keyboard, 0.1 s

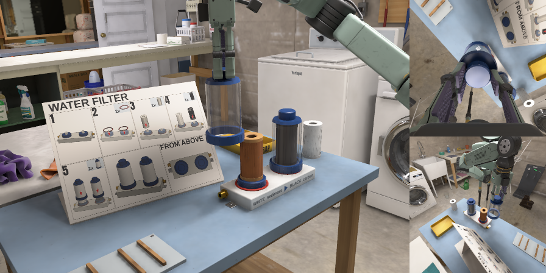R 34 124 828, 1 100 0, -4 0 100, 42. Camera 1264, -1 32 95, 100 5 0

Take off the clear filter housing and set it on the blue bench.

> a12 f15 s10 e2 x9
